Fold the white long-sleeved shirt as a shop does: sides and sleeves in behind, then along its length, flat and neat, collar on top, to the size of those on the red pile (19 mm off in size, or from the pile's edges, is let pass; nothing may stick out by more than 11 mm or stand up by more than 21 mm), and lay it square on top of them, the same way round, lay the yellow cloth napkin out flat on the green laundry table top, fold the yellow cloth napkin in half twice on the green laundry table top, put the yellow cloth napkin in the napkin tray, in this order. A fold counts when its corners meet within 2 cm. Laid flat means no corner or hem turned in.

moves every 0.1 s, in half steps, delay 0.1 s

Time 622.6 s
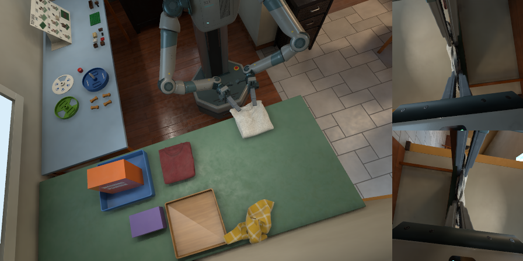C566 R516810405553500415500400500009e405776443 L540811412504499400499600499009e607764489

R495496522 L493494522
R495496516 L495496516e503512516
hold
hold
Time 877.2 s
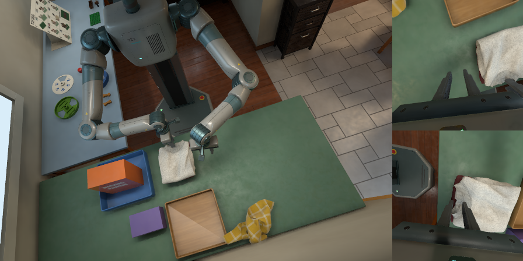C566 R416790349502599490524490403028e330725352 L468776330501600500400501492036e519719398

R480486495496500500500 L477498515500538500500
R480486495 L475498515500540500500
R478486495496500498500 L475496515500540500500
R480486495 L473496515500540500500e494490492
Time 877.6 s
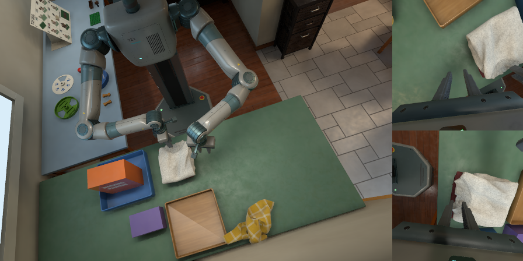C566 R413787348502599488524488404026e327724352 L464776332501600500401501516036e518719397

R480488497496500498505 L473498517500540500503
R480488497 L473498519500540500500
R480490497496500500500 L471500521500540500496
R482490497 L469498521500540500500
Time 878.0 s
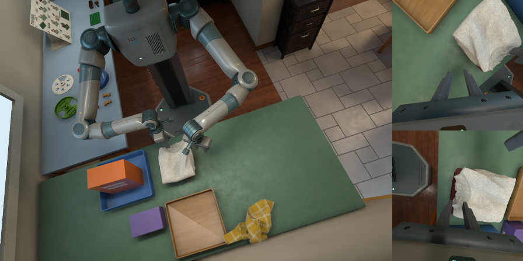C566 R410785347504599486523485404031e323722352 L460776335501600499408501539039e518718397

R482492499496500500500 L469500521500540500500
R480494497 L469500521500540500500
R480496495496502500500 L469500521498540498500
R480496493496500500500 L469500521496538496500
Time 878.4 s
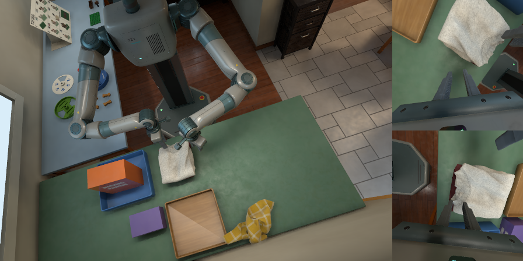C566 R406784346504599484523483404031e320722352 L454776338501600499420501560034e517718396

R480496493496500500500 L467502519492538494500
R478496493496500498500 L467506521488536494500
R478498495496500498504 L467510523486536493500
R480498495496500498500 L465514525486536491500
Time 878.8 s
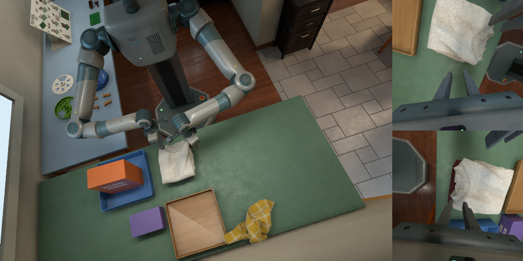C566 R403784345504598481523481405033e316721353 L449777341504600494436507577034e515718395

R480496493496500500500 L463516527488538492500
R480498491496500500500 L461520527488538492500
R480498491496500500500 L459520528488536494500
R482500493496500500500 L457520528488536494500
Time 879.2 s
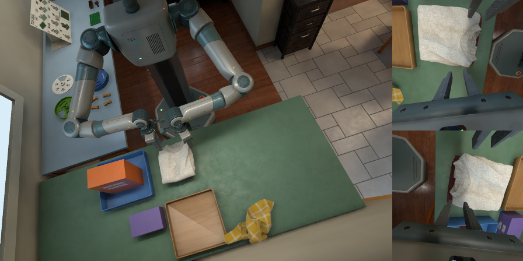C566 R399784343505598479523479405035e312721354 L442780345506599485456516588034e514720394

R484498493496500500503 L457516530488534494500
R488498496496500500500 L465512525490528494500
R492496496496500500496 L475510517492518496500
L488506510496510498500
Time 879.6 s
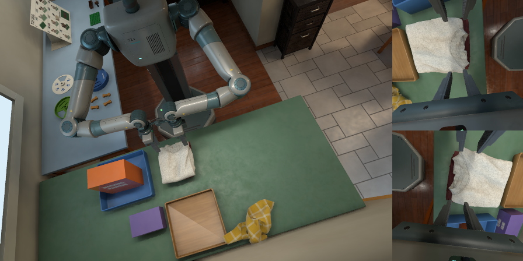C566 R397784342505597477523476406038e309720355 L435783350507597477474524593034e511722393

hold
R500498502 L500498502
hold
hold
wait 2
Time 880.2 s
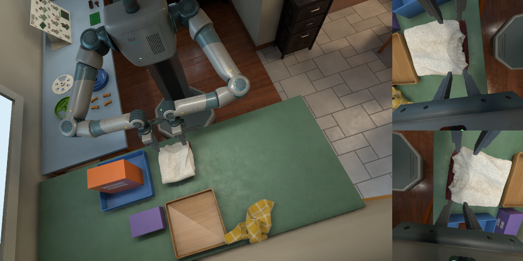C566 R396784342505597476523476406034e308720355 L434784350506597476477525594034e510722393

R500504504 L500504502
R500512504498500498500 L500510502498500500500
R500524506 L498522506496500500500
R500530508496500498505 L498530508496500500504
R500536510494500498500 L496536510494500500500
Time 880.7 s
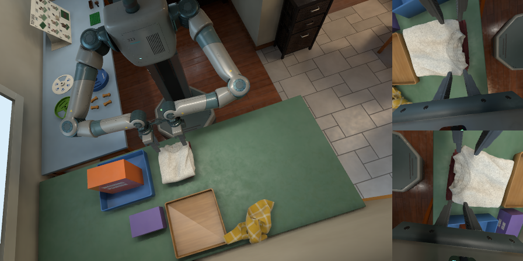C566 R396787342506597476523475406034e307721356 L434787350507596475477526594034e510723394

R500536510494500498500 L496536510e500518508
R500532508494500498497 L496530508496500500500
R502524506 L498520508496500500500
L500512506
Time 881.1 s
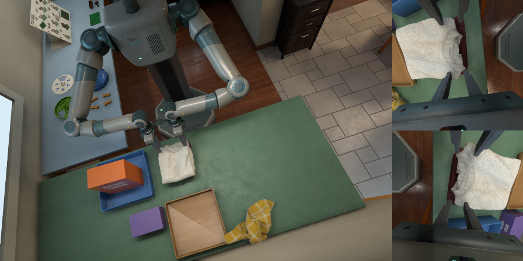C566 R396793343507596472522471407036e307726358 L433793352507596472477529593038e510727395

L500504504498500500503
hold
L500498502500500500495
hold
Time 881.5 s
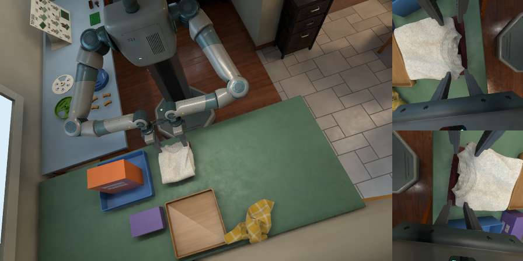C566 R396794344507596472522471407036e307727358 L433794352507595471477530593041e510728396

hold
R500498502
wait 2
R500502500 L502502500
R500510498 L502510498
R502516496 L502518496
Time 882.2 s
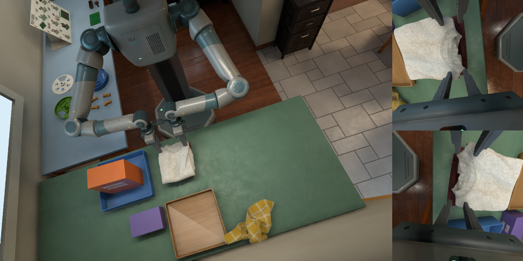C566 R396794343507596472522471407036e307727358 L433794352507596471477530593035e510728395

R502520496 L502520496
R502518498 L502518496
R500514498 L502514498
R500510498 L502510498
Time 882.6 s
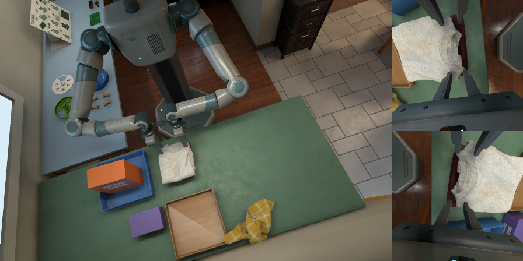C566 R397797343508596472522471407036e307728359 L433796351507596471477530593035e510729396

R500508498 L502508500
R500506500 L502506500
R500504500
R500504500500500502495 L502506500500500500495
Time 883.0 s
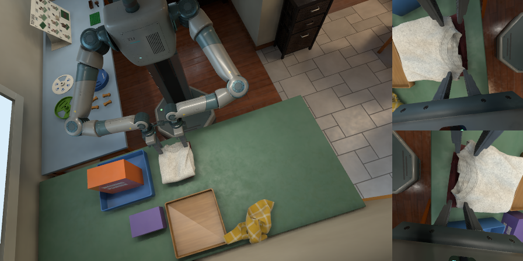C566 R397798342508596471522470407036e307729359 L433796351506596471477529593035e510729396

L502504498
hold
R500506500
R500504500502502500495 L502502498498500498495
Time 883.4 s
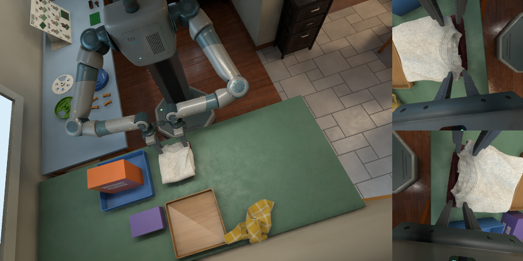C566 R397797342507595471523470407032e307729359 L433797351506596472477529593031e510729396

R500504500
L502502498
hold
R500504502502500502495 L502502498500500500495
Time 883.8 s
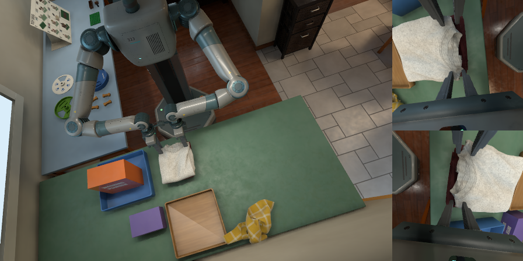C566 R397797342508595471522470407028e307729359 L434797351506596471477530593026e510729396

hold
R500506502 L502504500
hold
R498506502500500500492 L502504500500498500495
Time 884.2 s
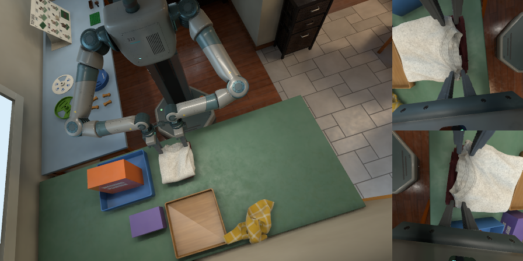C566 R397797341507596471522470407023e307728359 L434797350506596471477529593022e510729396

L502502498
L502502498
L502504498
R498506504504498502495 L502504498500500498494
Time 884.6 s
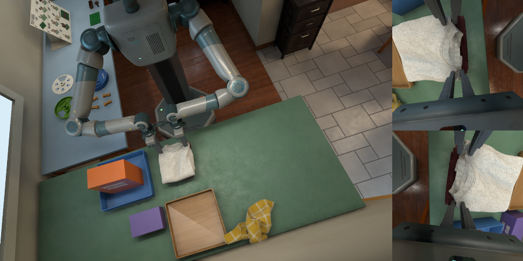C566 R397797341508595470522469407017e307728359 L434797350506596471476529593018e510729396

hold
L502502498
R500508504502500502500
R500508504502500502494 L502504498500500500495
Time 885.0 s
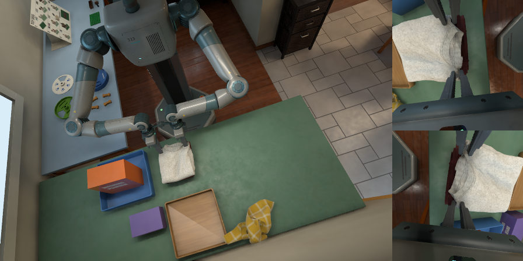C566 R397797341508595471522470407015e307728359 L434797350507596471477529593014e510729396

R500506504
hold
hold
L502502500500500500496
R498508504 L502504500
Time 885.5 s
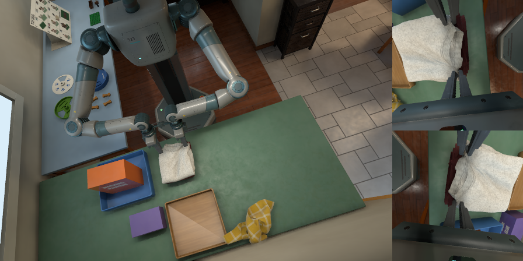C566 R397797341508595471522470407011e307728359 L434797350506596471477529593010e510729396

R498506504 L502504500
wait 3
L502506500
hold
L502504502
hold
hold
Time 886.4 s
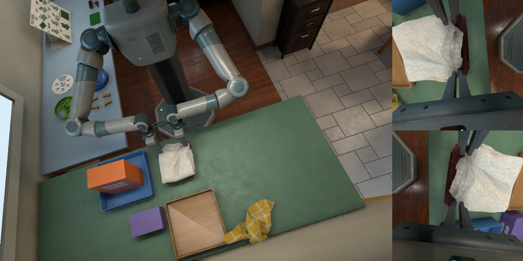C566 R397797340508595471522470407011e307728359 L434797349506595471477530593008e510729396

L502506500
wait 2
L502504502
hold
R498508504
hold
L502506500
hold
R498506506
L502504502
R498508504
hold
L502506500
R498506506
L502504502
L502504502
R498508504
L502506500
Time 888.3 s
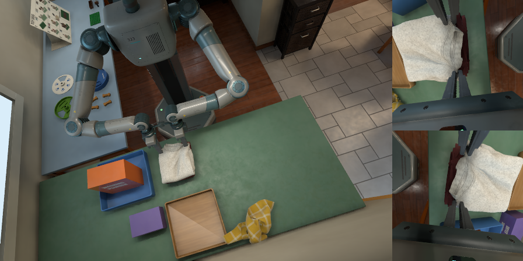C566 R397797341508595471522470407011e307728359 L434797349506595471477530593008e510729396

hold
hold
L502504502
hold
hold
R498506506 L502506500
hold
hold
R498508504 L502504502
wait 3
L502506500
R498506506
hold
R498508504 L502504502
hold
hold
R498506506 L502506500
hold
R498506504502500502495
L502504500
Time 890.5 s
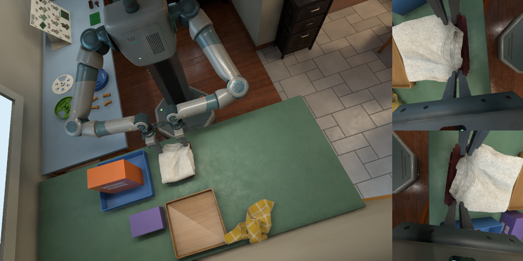C566 R397797341508595471522470407011e307728359 L434797349506595471477530593008e510729396

R500508504
hold
hold
R498506506
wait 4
L502502500
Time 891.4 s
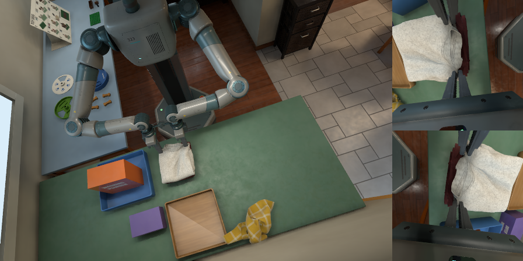C566 R397796340508595471522470407007e307728358 L434797349506596471477530593007e510729396

R498504504 L502500500500500498500
R500500506 L500498502
R500496506504500502500 L500494504
R500496508 L500494504500500498500
R498494510 L500492506
R496496512 L498494510
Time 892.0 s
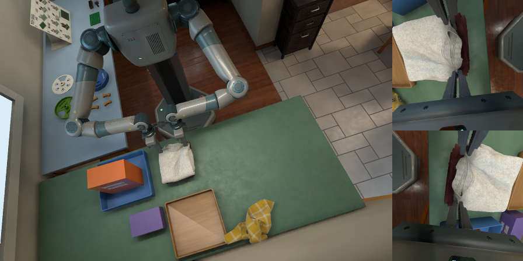C566 R397796341507596472522471407006e308727358 L434796349507595471477530593007e510729396

R495496514502500502490 L498494512
R496498512 L498496512
R498500512 L500496510
L500498508
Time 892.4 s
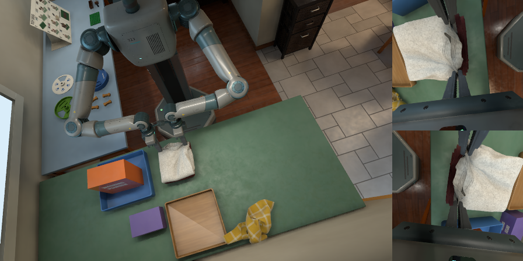C566 R397795342507596472523472407004e307727358 L434795351508595471477530593006e509728396

hold
hold
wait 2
R498502504500500500500
hold
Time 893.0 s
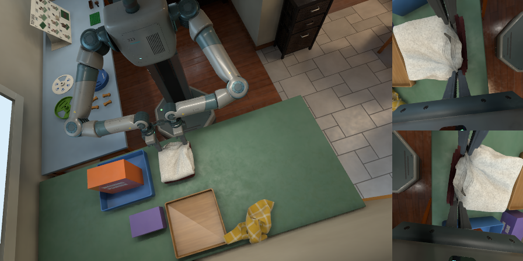C566 R397795343506596472522472407004e307727358 L434795351508595471477530593006e510729396

hold
R498500506 L500498504
R498500510 L500500506502502500500
R497500514 L500500510
R497502518500500500500 L498500512
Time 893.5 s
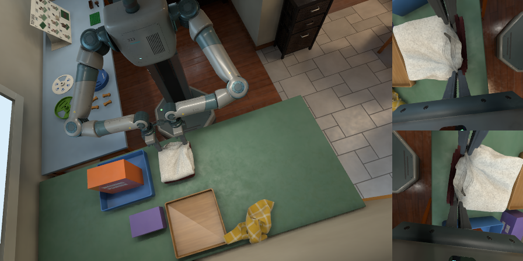C566 R396795343507596472522471407004e307727358 L433795352507595471477530593006e510729396

R495500516 L498500512
L498498508
R498496506 L500494504
R500492504 L500490502
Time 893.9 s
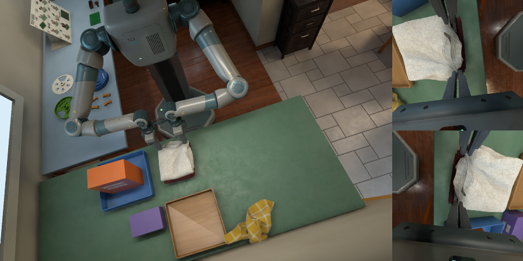C566 R396795345507596471522471407004e306728359 L433795353507596472478529593006e510729396

R500486502 L500486500
R498482500 L500482500
R500482500 L502482500
R502484498 L502486500
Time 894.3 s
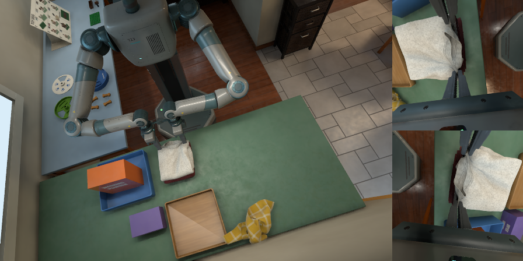C566 R396793345507596472522471407004e307727358 L433793353507596472478529593006e510728395

hold
hold
L500498502
hold
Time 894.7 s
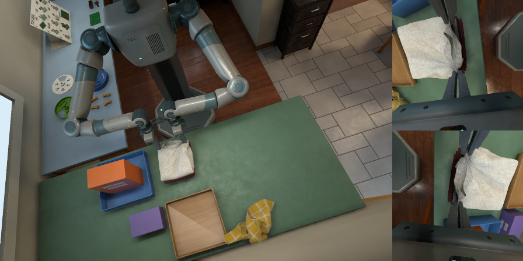C566 R396791344507596472522471407004e307726358 L433792353507596472478529593006e510727395

hold
R500504502 L500502502
R502510502 L500508502
R502516502 L500512502
R502516502498498500523 L500514502498498500520
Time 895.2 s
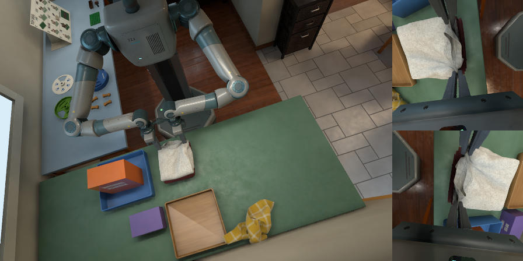C566 R396793344507596472522471407004e307726358 L433793353507596472478529593006e510727395

R500512504 L500510506
R498504508500500500517 L500504510500500502520
R498494512502500500500 L500494512502500502500
R498486512504500502500 L500486510504500502500
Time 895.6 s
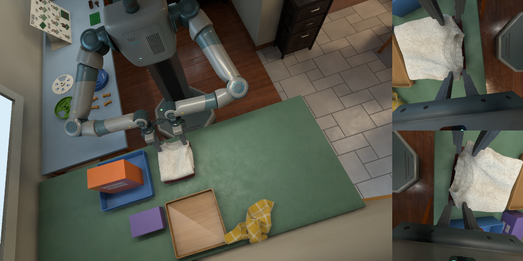C566 R396795345507596472523471407029e307728359 L433794353507596472477529593029e510729396

R498478510506500502500 L500480508506500500500
R498476506506500502503 L498476508506500500503
R500478504506500500500 L498476506
R500484504 L500482504504500502500
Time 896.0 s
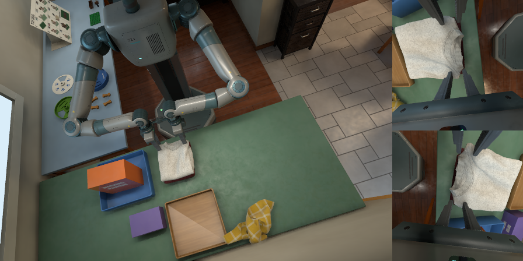C566 R396791346506597475523474406032e307726358 L433791354506596475477526594032e510727395

R500490504 L500488502
hold
hold
hold
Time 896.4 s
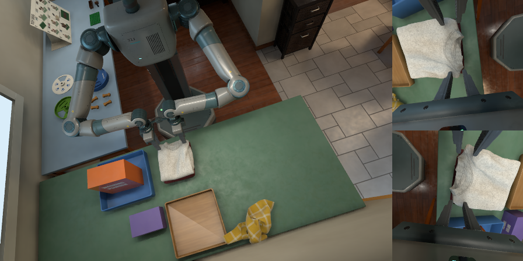C566 R395790346506597476523475406032e307725357 L433790355506597476477525594032e510726395

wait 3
R502492498502500502508 L504492498502500500509
R500484492506500502532 L510484494506500500532
R501472480512500502500 L519474485512500502500
R499462468516500505527 L525466477516500503526
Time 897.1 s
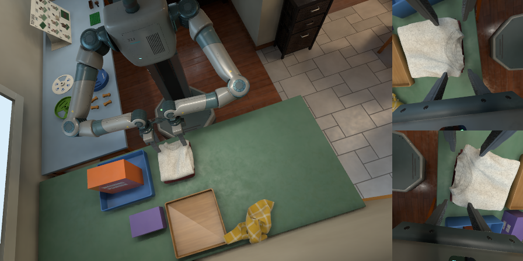C566 R395788345505598479523479405064e307723356 L434788353505598479477522595064e511724394

R496454460520500505500 L527458471520500505500
R494450458522500505523 L529452469522500505523
R494450458522500505500 L529450469522500505500
R495452462520500505509 L527452471520500505508
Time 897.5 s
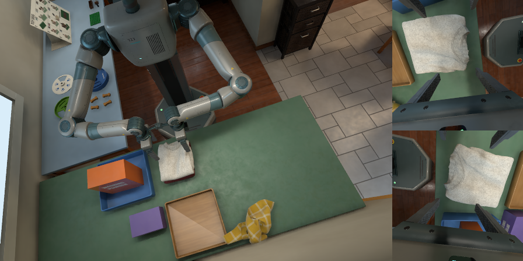C566 R395781338502599490524490403111e308718354 L438781348503599490476510597112e512720393

R499462472516500505500 L521460477514500505500
R501470480510500504500 L515474485510500502500
R502482492506500502500 L508484492
L504492498502500500500
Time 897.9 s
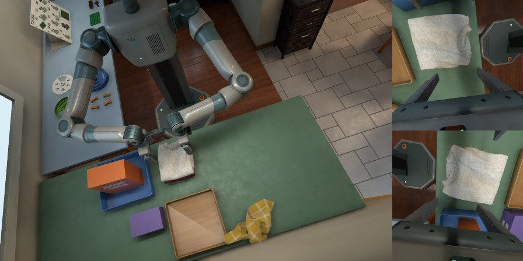C566 R394775333500600500524500403120e311713352 L442775344501600499476501597120e513714391

hold
hold
R502504508500502500485 L494504508500500500485
R505510518500502500460 L485510513500500500460
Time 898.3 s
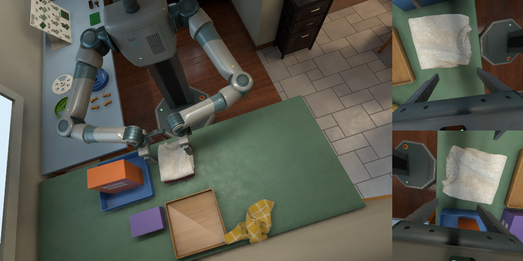C566 R395774333500600500524500403120e312712351 L442775344501600499476501597120e512714391

R513522531498500500460 L473524523500500500460
R518534541498500500460 L467534529500500500460
R520546545498500500460 L465544531500500500460
R518554541500500500465 L467550527500500502468
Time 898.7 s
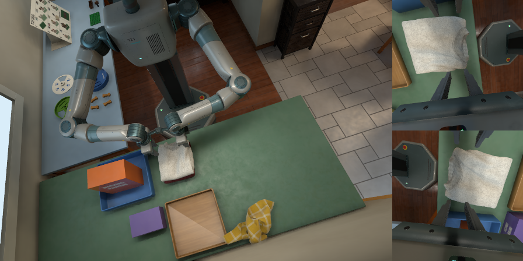C566 R397779338500600500523500403033e313715352 L438779348501600500476500597029e511717391

R517558533 L473558521
R513560527500500500493 L481560513500500500493
R509550518 L490552510
R504538512 L494536506
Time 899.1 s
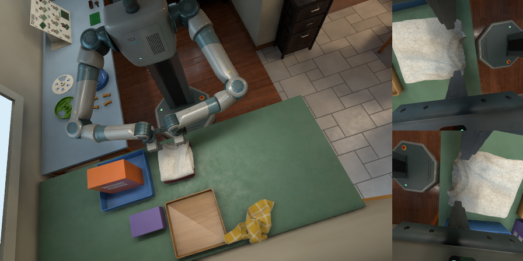C566 R400789343500600500523500403000e315722353 L433789351500600500476500597000e508723392

R502520506 L498520506
hold
hold
hold
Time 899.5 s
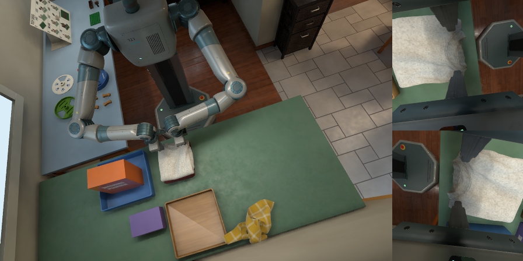C566 R400793344500600500523500403000e316724354 L433793351501600500476500597000e507726393

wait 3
R500502502 L500502502
R500508502 L500508502
R500512502 L500510502
R500510502 L500510502
R500508502 L500508502
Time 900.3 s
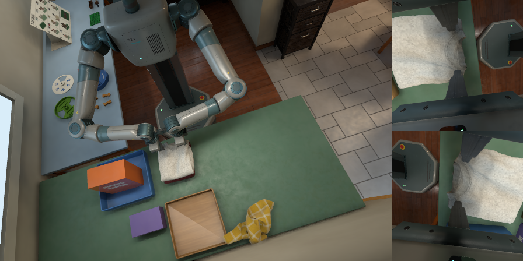C566 R400795344500600500523500403000e316725355 L433794351501600500476500597000e506726393

L500506502
L500504502
R500498502
R500498498 L502500500
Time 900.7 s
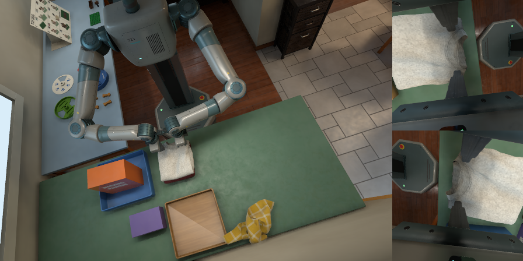C566 R400795344500600499523499403000e316726355 L433796351501600500476500597000e506727393

R500500494 L502500498
R500500490 L504500496
R498500490 L504500494
R498498488 L504498494
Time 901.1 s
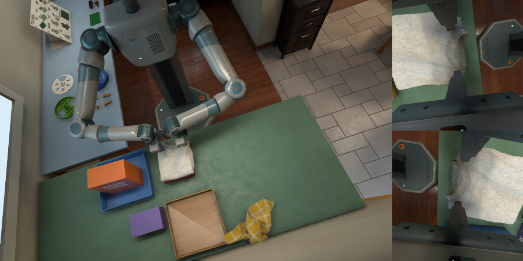C566 R400796343500600500523500403000e316726355 L433796351501600500476500597000e506727393

R498500488 L502500494
R500500488 L502500494
R500500490 L502500494
R500498490 L504498494
